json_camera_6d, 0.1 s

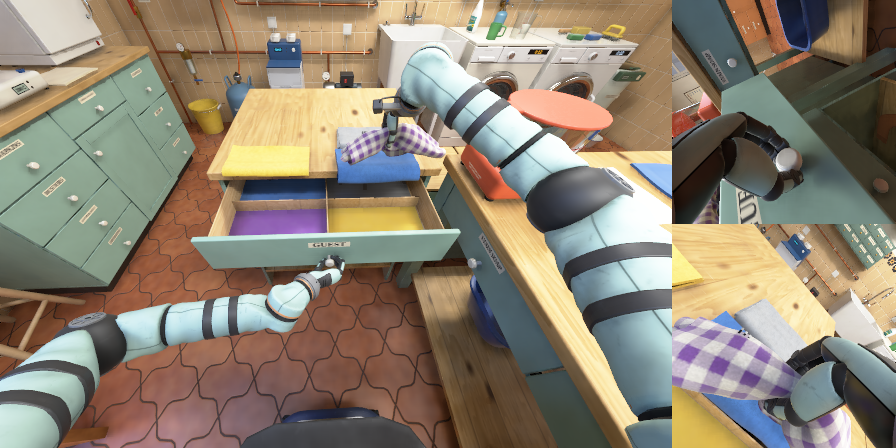R 133 -214 575, -2 64 77, -5 -77 64, 14, tips 12 26 104, 18 53 105, 4 54 105. L -20 102 621, -6 -43 90, -100 4 -5, 11, tips 13 -29 103, 18 -54 105, 4 -50 103. Base. Head -3 34. Camera 1240, 1 -64 -77
{"right": {"position": [0.133, -0.214, 0.575], "rotation": [-0.999, 0.028, -0.046, -0.051, -0.766, 0.641], "gripper": 0.014, "thumb": [0.012, 0.026, 0.104], "index": [0.018, 0.053, 0.105], "middle": [0.004, 0.054, 0.105]}, "left": {"position": [-0.020, 0.102, 0.621], "rotation": [0.012, 0.904, 0.427, -0.998, 0.036, -0.047], "gripper": 0.011, "thumb": [0.013, -0.029, 0.103], "index": [0.018, -0.054, 0.105], "middle": [0.004, -0.050, 0.103]}, "base": [0.000, 0.000, 0.000], "head": [-0.052, 0.600]}

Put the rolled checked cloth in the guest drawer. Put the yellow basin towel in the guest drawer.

{"right": {"position": [0.133, -0.214, 0.574], "rotation": [-0.999, 0.028, -0.046, -0.051, -0.767, 0.640], "gripper": 0.000, "thumb": [0.014, 0.039, 0.100], "index": [0.018, 0.044, 0.102], "middle": [0.004, 0.051, 0.104]}, "left": {"position": [-0.018, 0.124, 0.601], "rotation": [0.013, 0.905, 0.426, -0.998, 0.036, -0.046], "gripper": 0.000, "thumb": [0.017, -0.055, 0.090], "index": [0.017, -0.034, 0.096], "middle": [0.004, -0.045, 0.101]}, "base": [0.000, 0.000, 0.000], "head": [-0.052, 0.602]}
